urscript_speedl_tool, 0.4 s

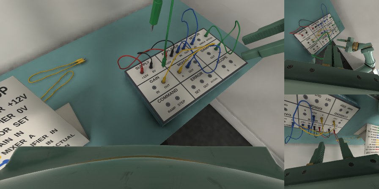R 241 213 212, -57 79 22, -35 0 -94, 40. L 30 -43 200, 48 79 38, 87 -42 -25, 2. Base. Head 0 66. Camera 501, 0 91 40, 100 0 0

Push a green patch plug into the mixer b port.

speedl(in_tool([-0.014, 0.008, 0.016, -0.09, 0.00, -0.12]), a=5) # right
rq_move(163) # right
speedl(in_tool([0.033, 0.201, 0.084, -0.26, -0.17, 0.28]), a=5) # left
rq_move(254) # left
set_base([0.000, 0.000, 0.000])
set_head([0.00, 0.00])
